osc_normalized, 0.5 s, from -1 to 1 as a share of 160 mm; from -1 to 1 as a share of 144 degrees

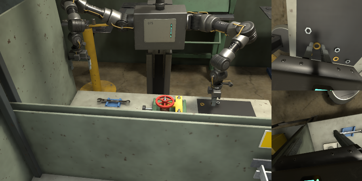R 363 -519 204, 0 0 -100, 0 100 0, 110. L 512 337 43, 0 0 -100, 100 -7 0, 26. Camera 1691 -21 1019, -80 -8 -60, -7 100 -4

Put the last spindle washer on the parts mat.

[0.000, 0.000, 0.000, 0.000, 0.000, 0.000, -1.00, 0.004, -0.011, -0.148, 0.000, 0.000, 0.000, 0.99]
